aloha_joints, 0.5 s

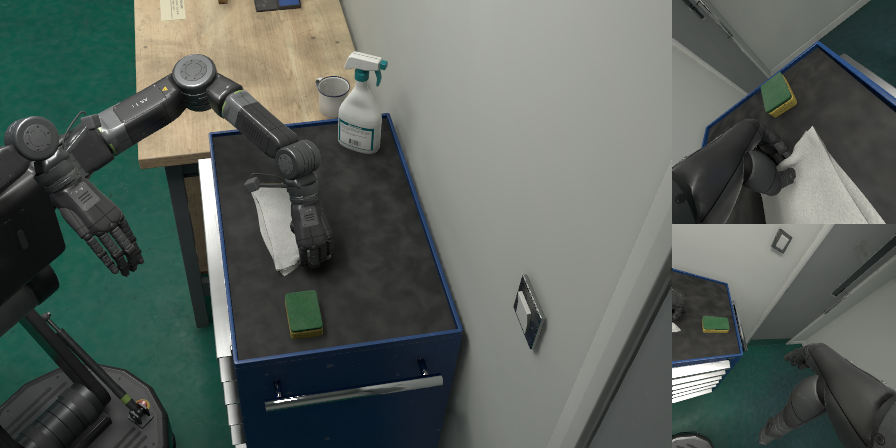R joints 144 9 -86 89 -76 96 -98, 365 58 316, 0 0 -100, 100 0 0, 96, tips 15 -12 123, 21 106 124, 4 106 125, -13 107 122, -28 104 102. L joints -50 110 47 86 119 -56 -33, 494 424 17, -8 6 -100, -78 61 10, 12, tips 15 -32 124, 21 -58 126, 4 -60 125, -13 -55 122, -28 -59 109. Torso joints 270. Camera 1183 -471 1377, -38 55 -74, 82 57 1
[-0.871, 1.925, 0.822, 1.508, 2.074, -0.970, -0.570, 0.12, 0.015, -0.032, 0.124, 0.021, -0.058, 0.126, 0.004, -0.060, 0.125, -0.013, -0.055, 0.122, -0.028, -0.059, 0.109, 2.519, 0.152, -1.502, 1.554, -1.330, 1.679, -1.719, 1.00, 0.015, -0.012, 0.123, 0.021, 0.106, 0.124, 0.004, 0.106, 0.125, -0.013, 0.107, 0.122, -0.028, 0.104, 0.102, 0.270]

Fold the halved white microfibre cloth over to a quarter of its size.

[-0.863, 1.901, 0.816, 1.519, 2.065, -0.977, -0.577, 0.00, 0.015, -0.035, 0.125, 0.021, -0.053, 0.126, 0.004, -0.051, 0.126, -0.013, -0.047, 0.122, -0.028, -0.050, 0.109, 2.519, 0.149, -1.502, 1.550, -1.331, 1.679, -1.720, 1.00, 0.015, -0.012, 0.123, 0.021, 0.106, 0.124, 0.004, 0.106, 0.125, -0.013, 0.107, 0.122, -0.028, 0.104, 0.102, 0.270]
